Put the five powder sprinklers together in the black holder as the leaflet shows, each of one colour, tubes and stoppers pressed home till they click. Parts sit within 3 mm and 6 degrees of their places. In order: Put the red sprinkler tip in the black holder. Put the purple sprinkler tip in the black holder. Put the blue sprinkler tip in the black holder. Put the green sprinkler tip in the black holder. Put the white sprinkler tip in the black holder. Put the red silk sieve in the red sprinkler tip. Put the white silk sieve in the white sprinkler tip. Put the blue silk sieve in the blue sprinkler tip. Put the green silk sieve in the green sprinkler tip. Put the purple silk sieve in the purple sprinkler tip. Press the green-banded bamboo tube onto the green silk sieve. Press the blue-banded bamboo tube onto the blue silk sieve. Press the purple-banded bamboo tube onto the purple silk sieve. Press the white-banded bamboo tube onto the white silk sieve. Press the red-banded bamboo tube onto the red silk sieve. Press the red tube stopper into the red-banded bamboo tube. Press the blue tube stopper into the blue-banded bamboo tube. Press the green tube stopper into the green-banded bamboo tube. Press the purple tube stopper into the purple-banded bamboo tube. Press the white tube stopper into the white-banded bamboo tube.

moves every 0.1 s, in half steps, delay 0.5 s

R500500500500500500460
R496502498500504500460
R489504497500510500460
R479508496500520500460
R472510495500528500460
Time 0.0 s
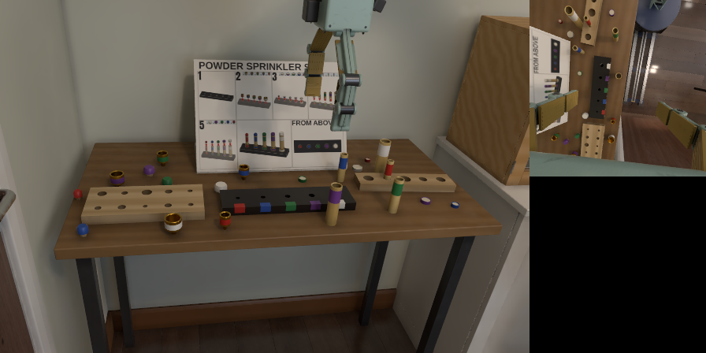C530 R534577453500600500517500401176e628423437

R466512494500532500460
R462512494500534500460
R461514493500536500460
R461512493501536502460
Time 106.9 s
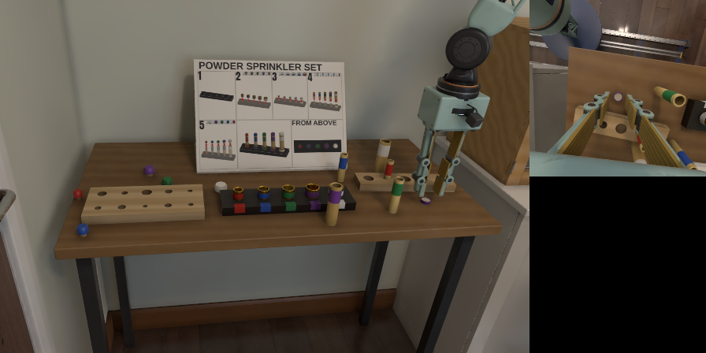C530 R611632485500600501402500482040e654442459

R500500500
R500500500500502500460
hold
hold
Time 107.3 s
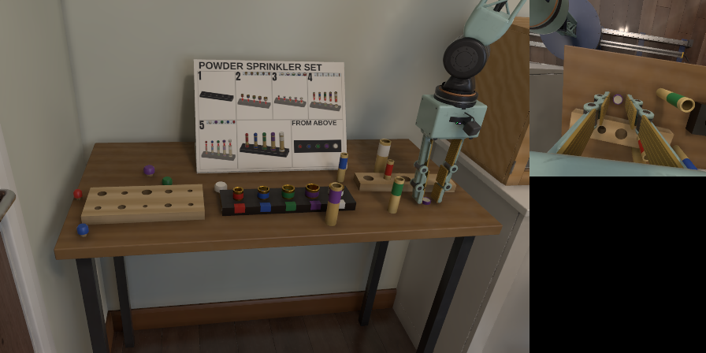C530 R611637485500600501402500482040e650444461

hold
hold
hold
hold
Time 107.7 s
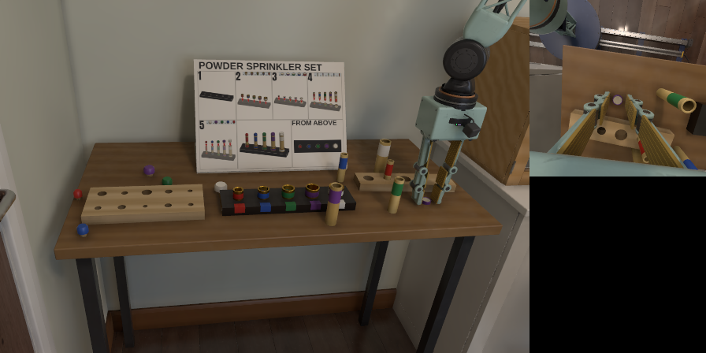C530 R611637485500600501401500483037e650444461

hold
R500480500
R500456500
R502426499
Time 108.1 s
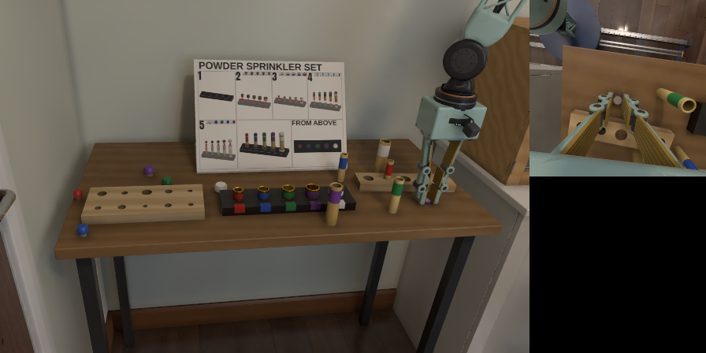C530 R611637485500600501401500483023e650444461

R500410500
R497398499
R491404501
R471428498
R451456496
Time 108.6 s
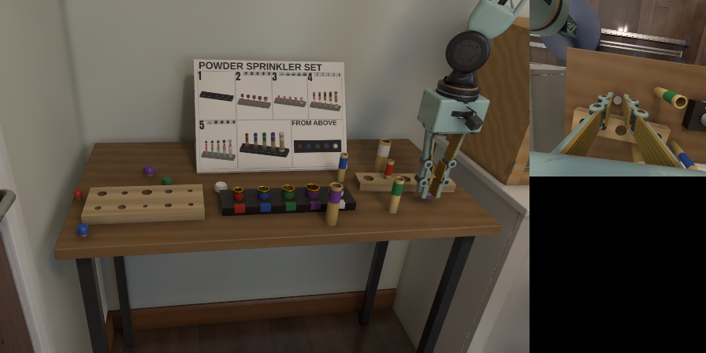C530 R611629485499600501401500483023e657440457

R422488492
R403510492
R390524490
R389526488
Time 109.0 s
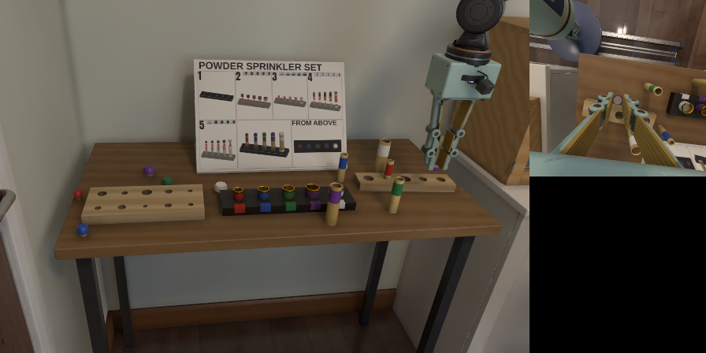C530 R608610484499600501401499483023e671432448

R388524486
R390524485
R390522485
R389524488
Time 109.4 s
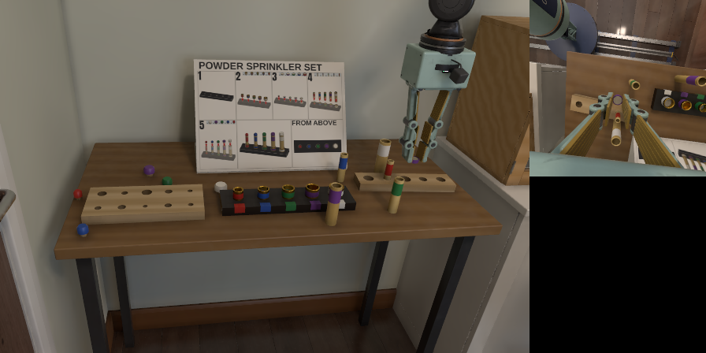C530 R590610483502600501401502483023e659437449

R387524489
R392524489
R399524489
R413524490
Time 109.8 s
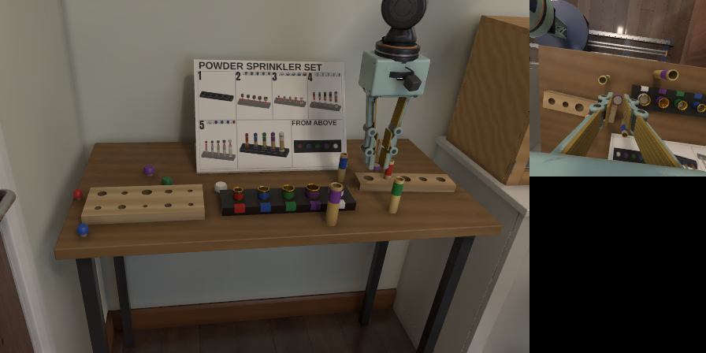C530 R567614480502600501401503483023e643446450

R440526493
R467530496
R487524498
R496516500
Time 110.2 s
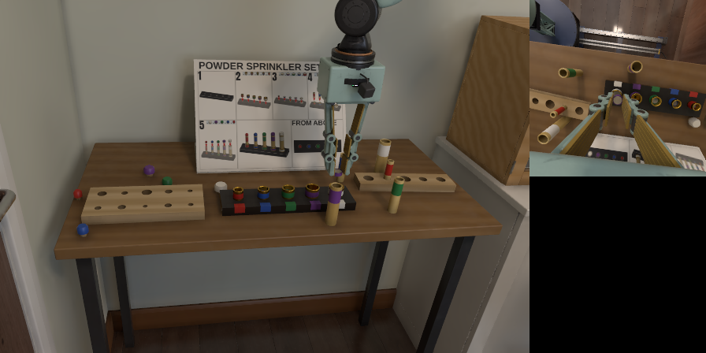C530 R545619478503600501401503483023e627456450

hold
hold
hold
hold
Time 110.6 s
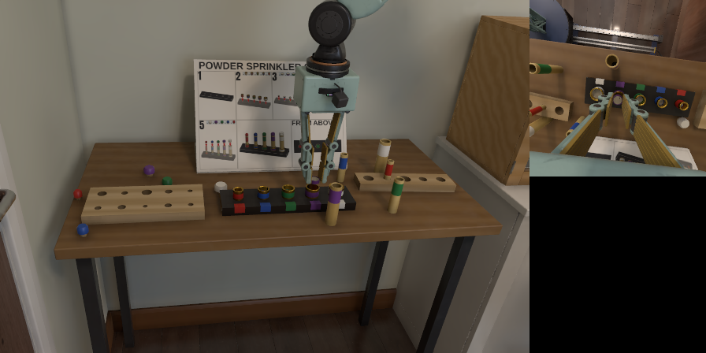C530 R537624477501600501401501483023e621461450

R501504497
R501506497
R501508497
R502508499
R500508500
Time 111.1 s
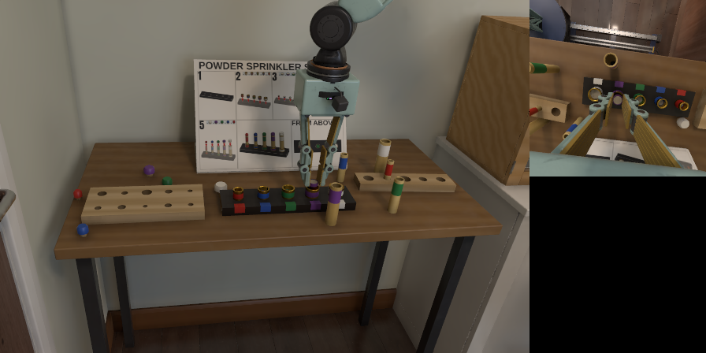C530 R537625477500600501401500483023e621461450

R500508500500500500514
hold
hold
hold
